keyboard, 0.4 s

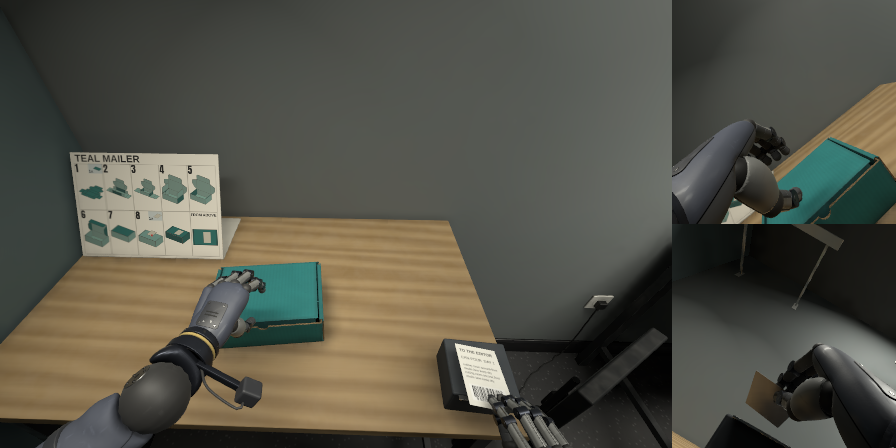R 260 541 191, -20 6 98, -6 -100 5, 0, tips 16 44 124, 21 54 125, 4 51 125, -12 47 121, -28 50 110. L -152 477 338, 13 80 59, -18 60 -78, 44, tips 15 -17 124, 21 -76 126, 4 -76 125, -12 -76 121, -28 -79 109. Base. Camera 1520, 0 64 77, 100 0 0

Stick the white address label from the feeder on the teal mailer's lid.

R> a29 r21 w8 k2 q1 L> a19 r2 w15 k5 e8 j1 x1
